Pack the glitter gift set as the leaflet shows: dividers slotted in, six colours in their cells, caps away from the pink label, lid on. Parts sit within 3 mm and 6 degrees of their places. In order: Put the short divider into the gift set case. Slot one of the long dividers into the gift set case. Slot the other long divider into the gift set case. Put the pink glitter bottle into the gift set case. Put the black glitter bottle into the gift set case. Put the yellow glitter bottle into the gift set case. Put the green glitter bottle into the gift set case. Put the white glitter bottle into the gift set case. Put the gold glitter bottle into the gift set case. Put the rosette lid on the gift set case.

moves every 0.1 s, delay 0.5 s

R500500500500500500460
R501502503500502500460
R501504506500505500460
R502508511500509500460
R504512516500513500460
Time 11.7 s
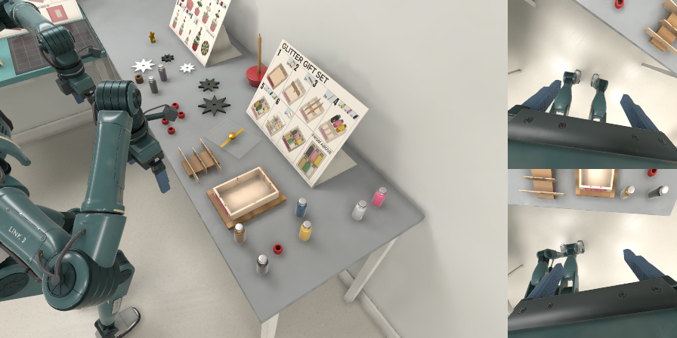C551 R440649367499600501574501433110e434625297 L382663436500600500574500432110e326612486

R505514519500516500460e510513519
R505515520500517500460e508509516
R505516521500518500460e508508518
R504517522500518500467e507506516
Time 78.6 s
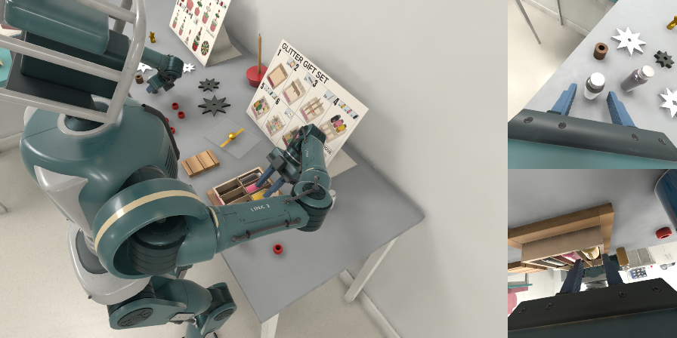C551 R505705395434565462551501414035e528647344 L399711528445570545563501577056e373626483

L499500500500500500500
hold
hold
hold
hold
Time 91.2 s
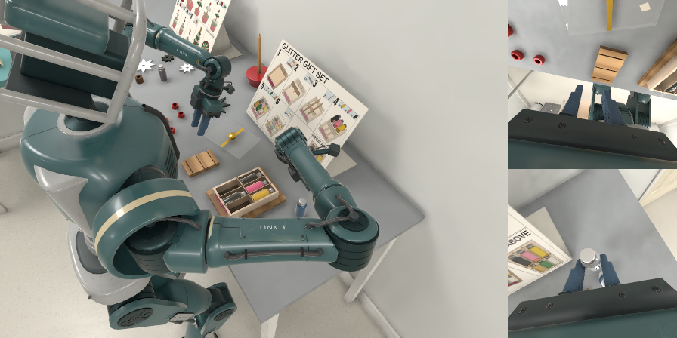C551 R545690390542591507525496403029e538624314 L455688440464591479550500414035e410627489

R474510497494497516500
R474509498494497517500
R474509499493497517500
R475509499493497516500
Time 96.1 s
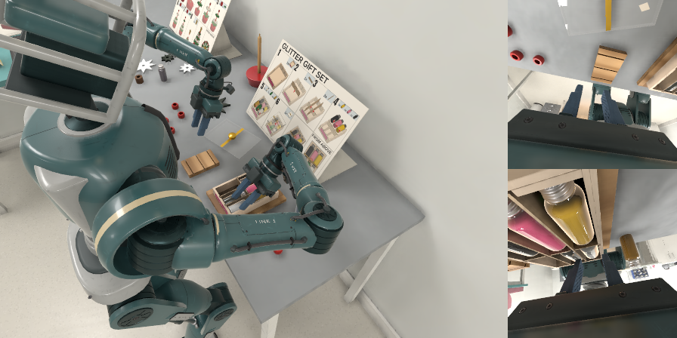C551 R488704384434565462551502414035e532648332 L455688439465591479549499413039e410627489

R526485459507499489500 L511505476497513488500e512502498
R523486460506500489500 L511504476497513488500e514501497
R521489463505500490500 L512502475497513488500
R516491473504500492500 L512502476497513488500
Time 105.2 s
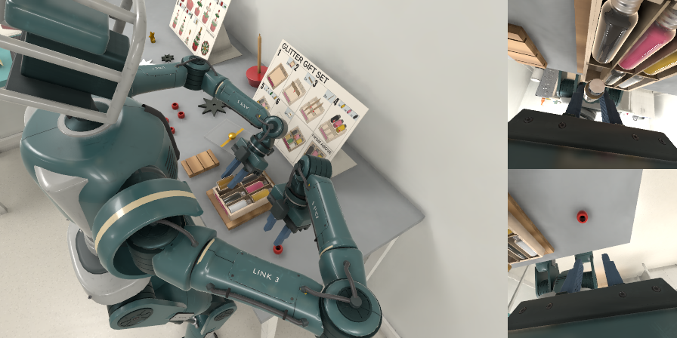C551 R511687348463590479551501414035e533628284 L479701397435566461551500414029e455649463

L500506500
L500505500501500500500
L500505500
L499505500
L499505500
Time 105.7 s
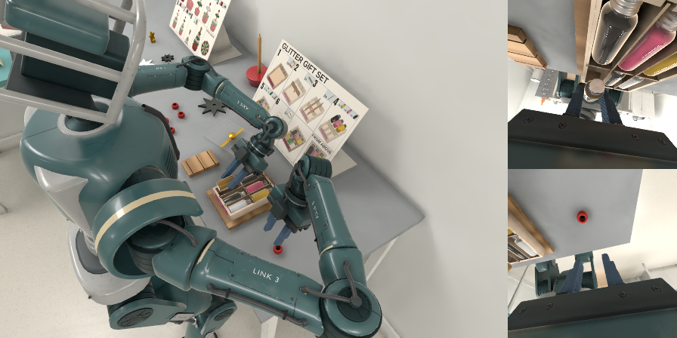C551 R511687348463590479551501414035e533628284 L479701397435566461551500414029e455649463

L499504500
L500503500
hold
hold
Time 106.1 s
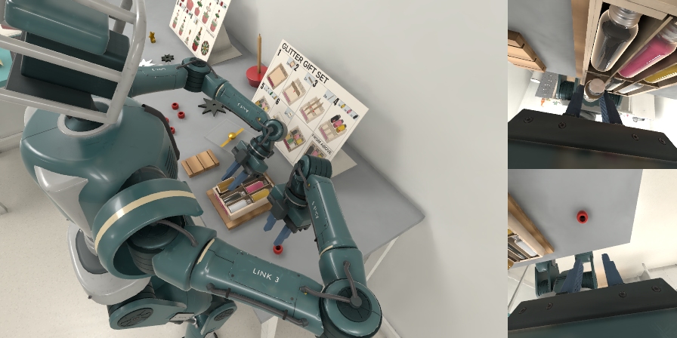C551 R511687348463590479551501414035e533628284 L479704397435566462551500414029e455650462

L500500500500500500514
L500500500500500500506
hold
hold
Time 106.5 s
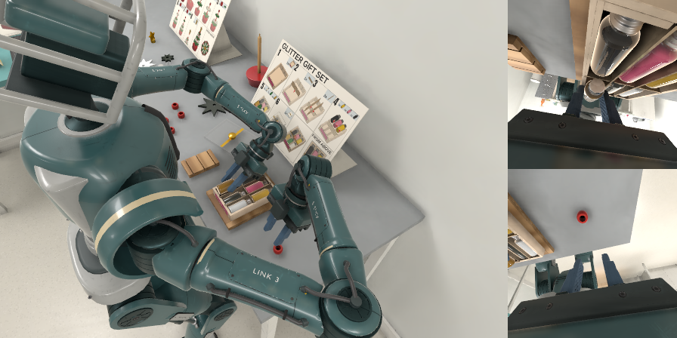C551 R511687348463590479551501414035e533628284 L479706397435566462551500414029e455651462

hold
hold
L500495501
L500490504501500499517
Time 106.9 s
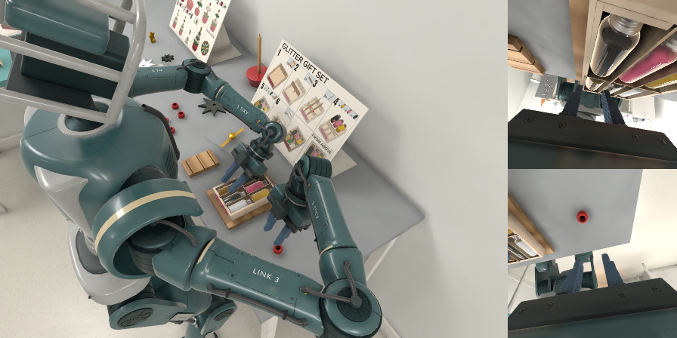C551 R511687348463590479551501414035e533628284 L479706397435566462551500414035e455651462

L501488511503499496500
L501489519505497494500
L500493529507495491500
L501498536509494489500
L501500539510495488500
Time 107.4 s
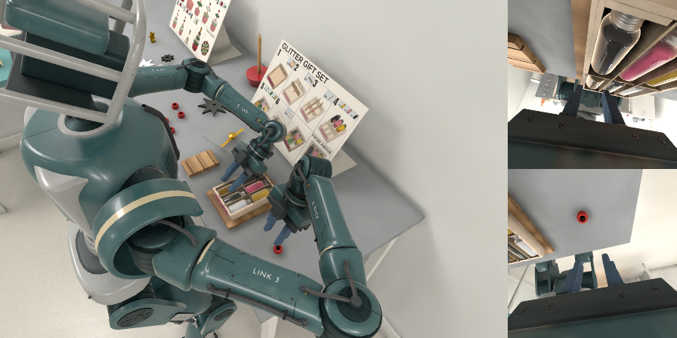C551 R511687348463590479551501414035e533628284 L479704398435566462551500414036e455650462

L500501540511495488500e475483521
L500501541511494488500e473482520
L501501541510494488500
L501501540510494488500
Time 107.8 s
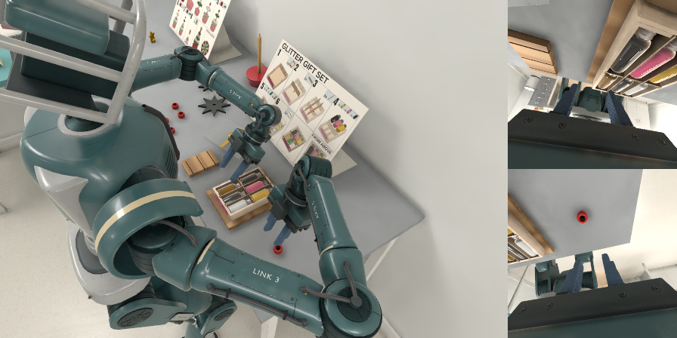C551 R511687348463590479551501414035e533628284 L479701408446577465556502417052e450645469

L500501540511494488500
L500500540511494488500
L501500540511494488500
L502499538510495488500
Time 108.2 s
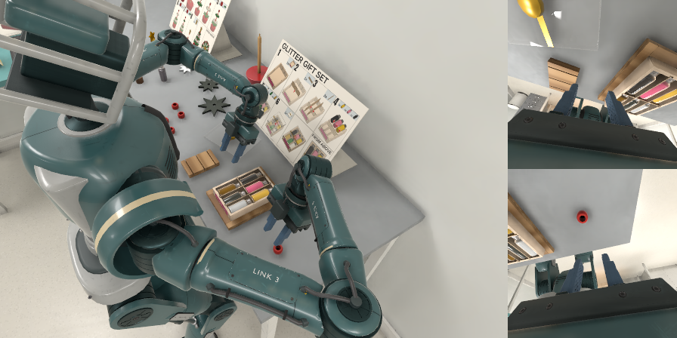C551 R511687348463590479551501414035e533628284 L480701426464590475563504423052e438637479

L501499533508496490500
L501499525506496493500
L501500516505497495500
L500500508503499497500
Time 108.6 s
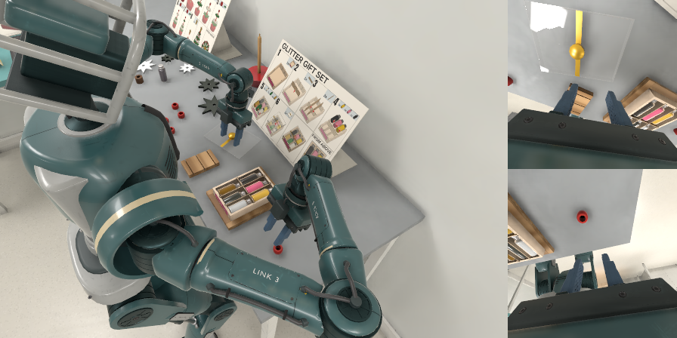C551 R511687348463590479551501414035e533628284 L480701445484598488571503430052e425633485

hold
hold
hold
L501507499
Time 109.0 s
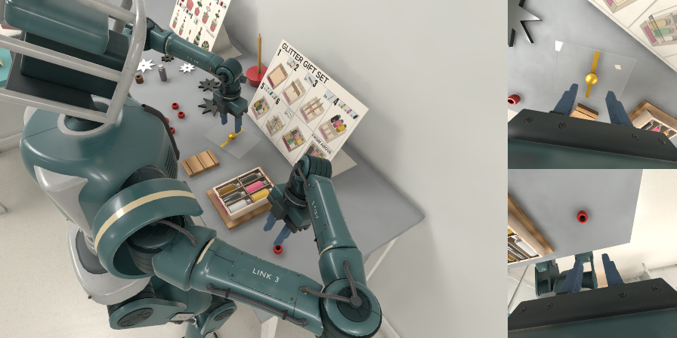C551 R511687348463590479551501414035e533628284 L481701458498600498576500435052e414631488

L501514500
L501519500
L501521499
L501520498
L500517499
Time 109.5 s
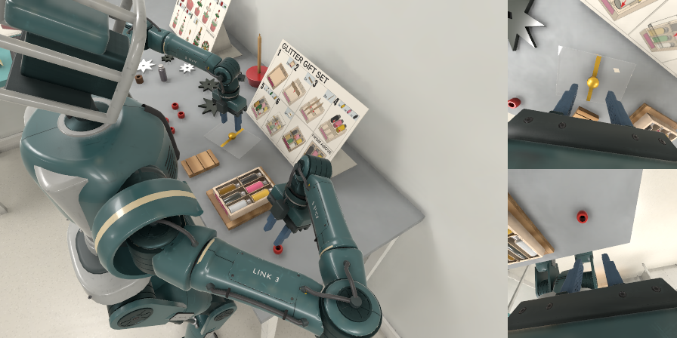C551 R511687348463590479551501414035e533628284 L481701459500600500576500435052e413631488

L500512500
L500507501500499500500
L500504500
L500501500
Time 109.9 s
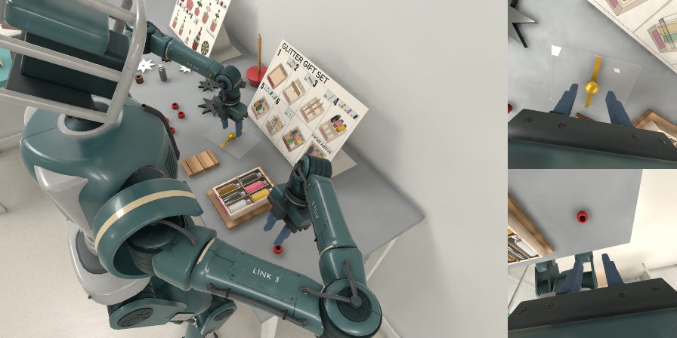C551 R511687348463590479551501414035e533628284 L482709459500600500576500435052e414634488

hold
L500500500500500500460
L500500500500500500460
L500500500500500500460
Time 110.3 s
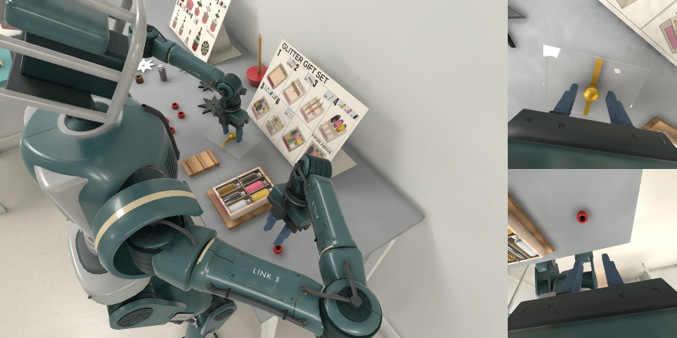C551 R511687348463590479551501414035e533628284 L482714459500600500576500435052e415636487

L500500500500500500460
L500500500500500500466
hold
hold
hold
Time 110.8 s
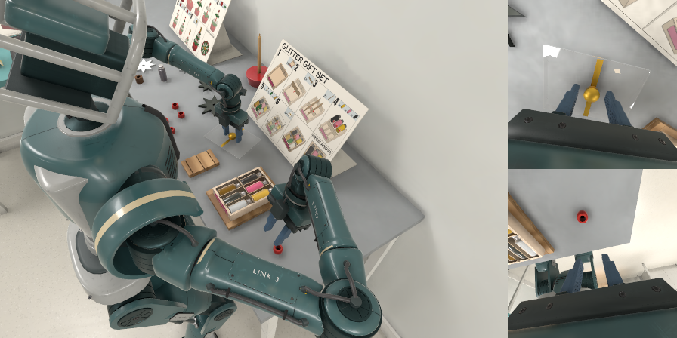C551 R511687348463590479551501414035e533628284 L482715459500600500577500436043e415637487

R500491499 L501493498500499500500e501494501
R499482498 L502486495500497500500
R499475497501500499500 L503481488501493500500
R500472497 L504478480501489500500
R501476497 L505475474500486499500
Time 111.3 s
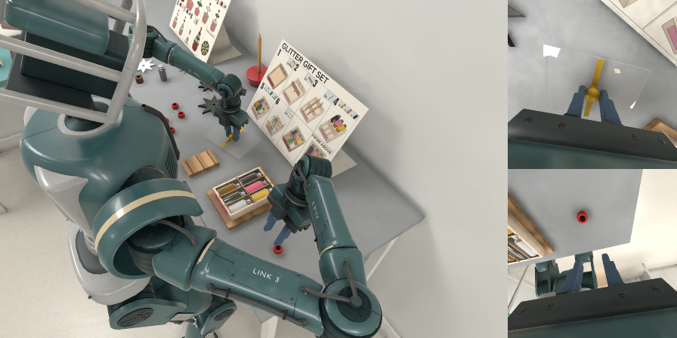C551 R511687348463590479551501414035e533628284 L482715459500600500576500436026e415637487

R501482498 L506476470500483499500
R500491500 L506480468501482500500
R500498500 L507484467501482500500
R500500500 L507490468500482500500
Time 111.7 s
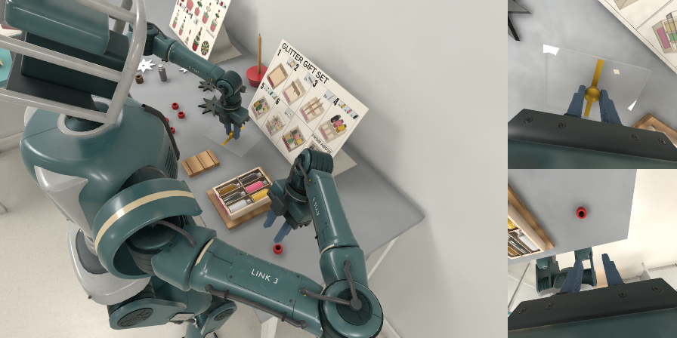C551 R510680347463591479551501414035e532626283 L482709456500600501580501440026e416634487

L506495469500482499500
L506498468501482499500
L507499468501482499500e528501487
L507499468500482499500
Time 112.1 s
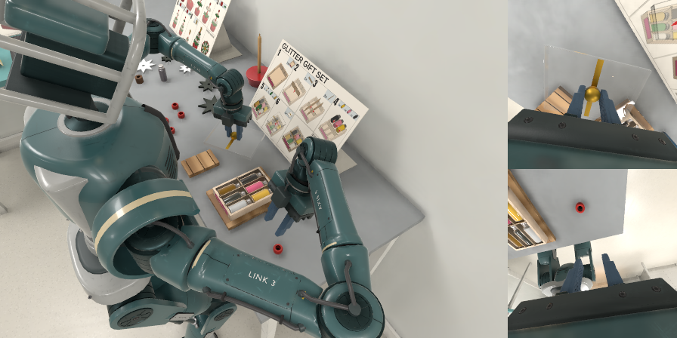C551 R511672347464591479551501414035e532623282 L485699443501600502592500462026e424632486

L506500468500481500500
L505501468500481500500
L505500467501482499500
L506500467501482499500
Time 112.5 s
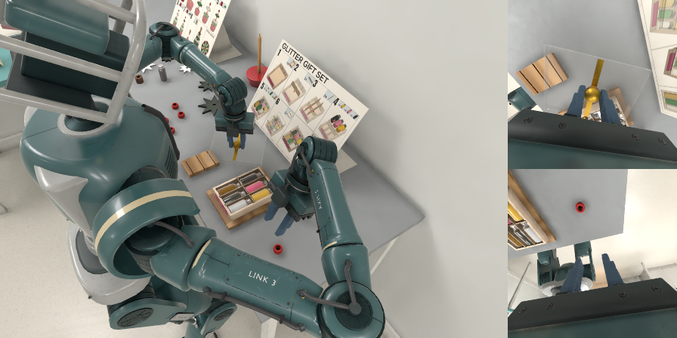C551 R511672347464591479551501414035e532623282 L488696429501600503599500488026e435634482

L507501468500482499500
L506503472500484499500
L505506477500487499500
L503508485500491500500
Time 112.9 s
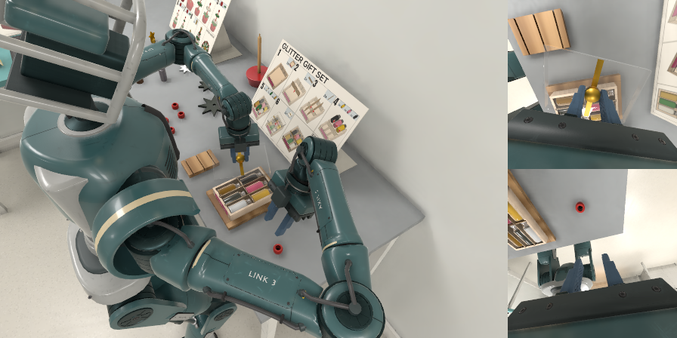C551 R511672347464591479551501414035e532623282 L490696415500600504599499517026e447635474

L502509491500495500500
L501508496
L501505499
L500503500
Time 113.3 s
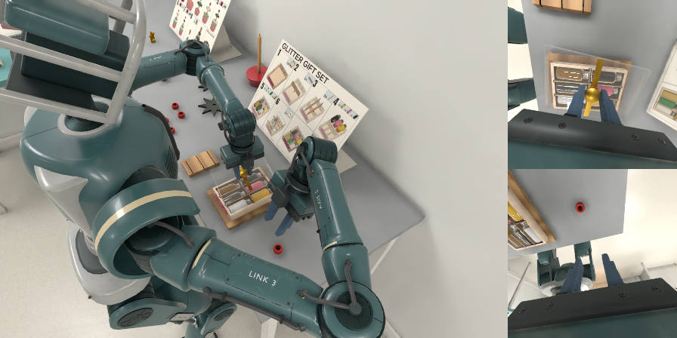C551 R511672347464591479551501414035e532623282 L493697401500600505590498542026e458638465

L500502501
hold
L500500500
hold
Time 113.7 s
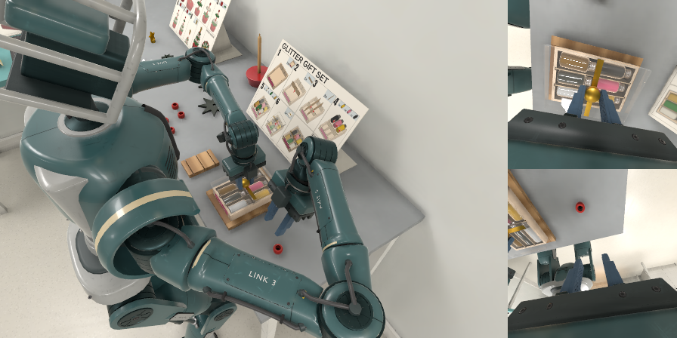C551 R511672347464591479551501414035e532623282 L494700396500600506586497551026e460641460

hold
L500501500
L499504500
L499505500501499500500
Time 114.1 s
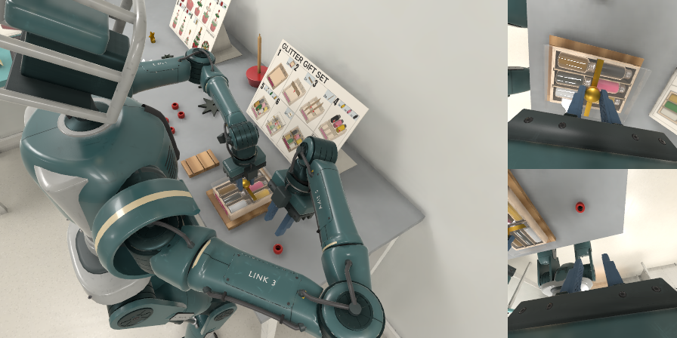C551 R511672347464591479551501414035e532623282 L494701397500600505586497550026e460641461

L499505500
L500504501500500500500
L500502502
L500501503
L500501502
L500502501
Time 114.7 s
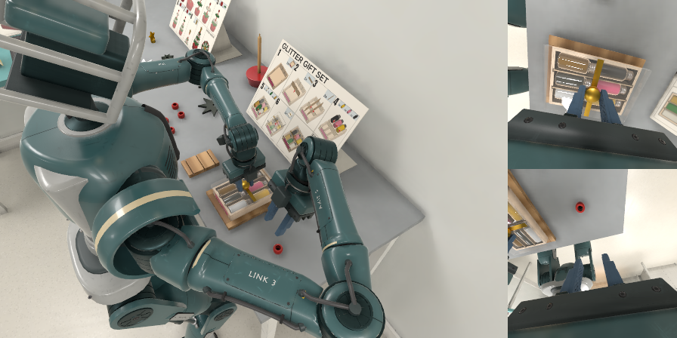C551 R511672347464591479551501414035e532623282 L494703397500600506586497551026e460642460

L499503501
L499503501499500500500
L500504501497500501500
L500505500497500501500
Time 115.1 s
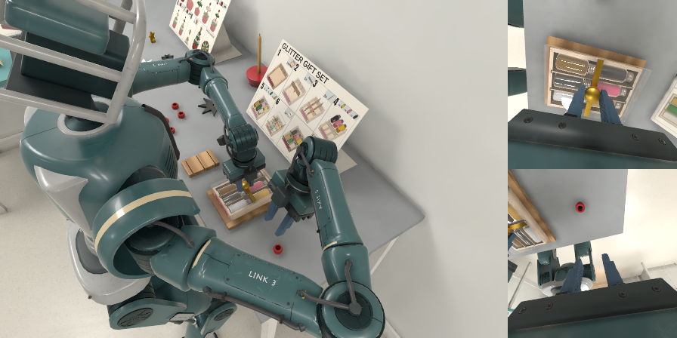C551 R511672347464591479551501414035e532623282 L494704397500600506586497551026e460642461

L500505500498500500500
L500504500498500500500
L500504500
L500504500
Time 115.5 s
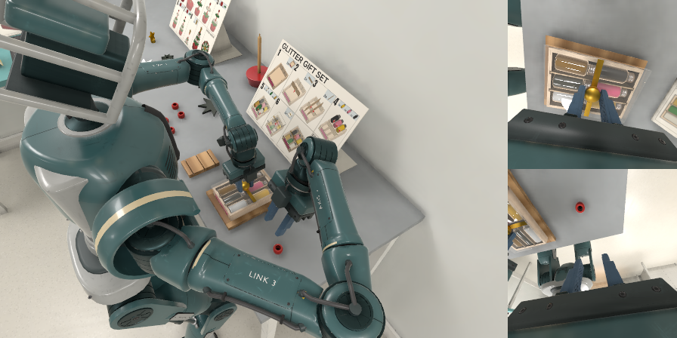C551 R511672346464591479551501414035e532623282 L494705397500600504586498551026e459643461

hold
hold
L500500500
hold
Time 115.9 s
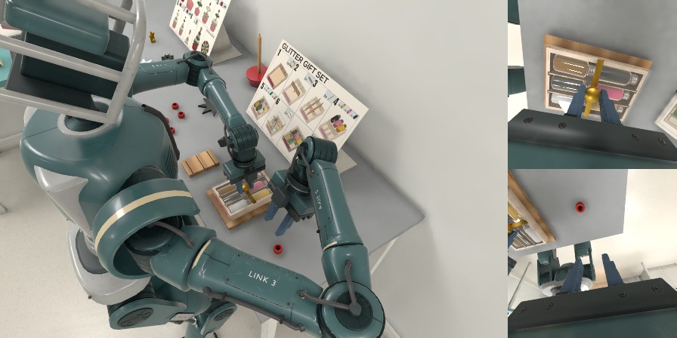C551 R511672347464591479551501414035e532623282 L494707397500600500586500551026e457645462

hold
hold
L500500500500500500518
hold
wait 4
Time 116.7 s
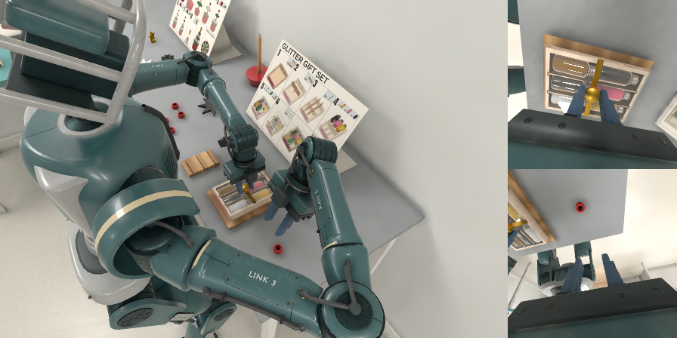C551 R511672347464591479551501414035e532623282 L494707397500600500586500551026e457645462

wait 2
L500495500
L499489500
L497482502
L494476505500500500526
L488473511
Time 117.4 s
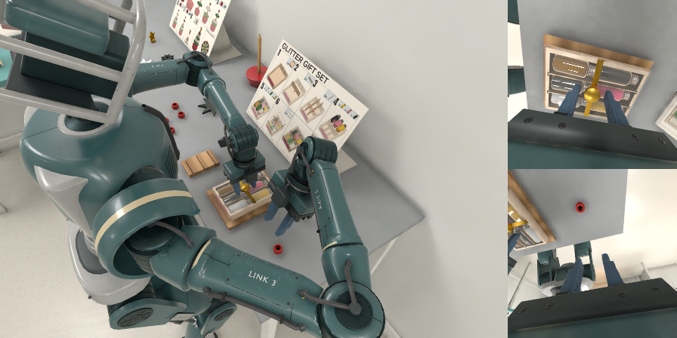C551 R511672347464591479551501414035e532623282 L494707397500600500586500551044e457645462

L482472516
L476473523
L473475528
L473478527
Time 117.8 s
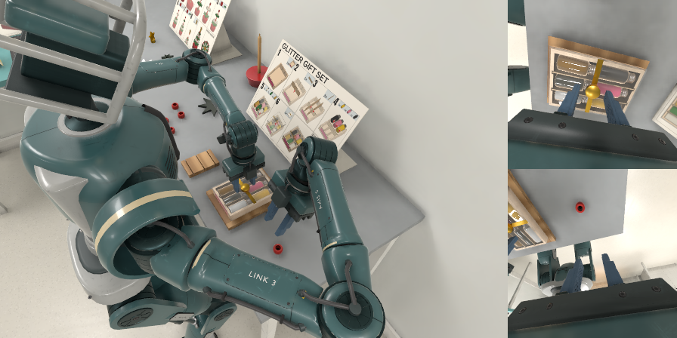C551 R511672347464591479551501414035e532623282 L493703398500600500586500551044e457643463

L475480523
L481485517
L488491511
L494496506
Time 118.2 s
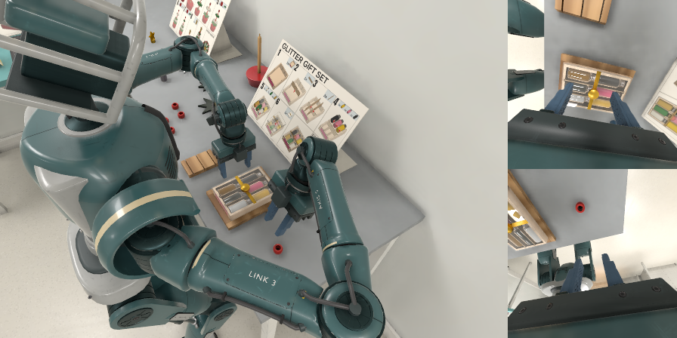C551 R511672347463591479551501414035e532623282 L485690405500600500586500551070e451636471

hold
hold
hold
hold
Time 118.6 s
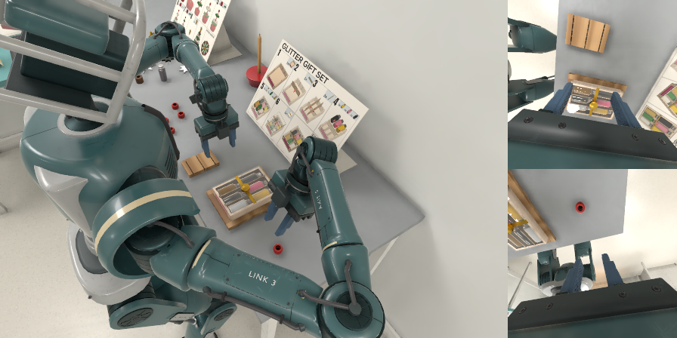C551 R511672347464591479551501414035e532623282 L475682415500600500586500551070e438631480

hold
hold
hold
hold
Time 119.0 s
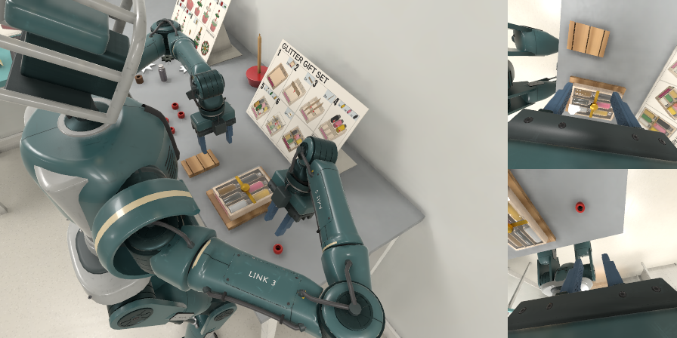C551 R511672347464591479551501414035e532623282 L473681417500600500586500551070e436631481

hold
hold
hold
hold
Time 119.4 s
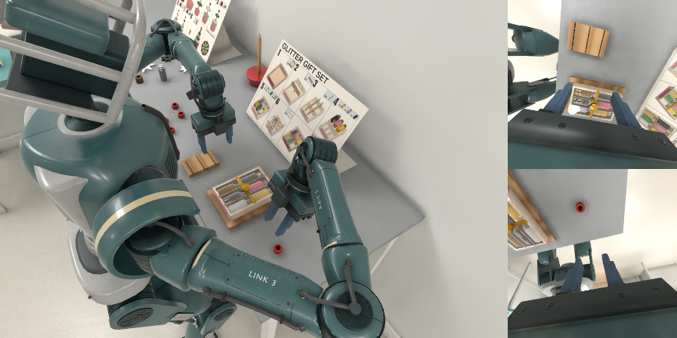C551 R511672347464591479551501414035e532623282 L473681417500600500586500551070e436631481

hold
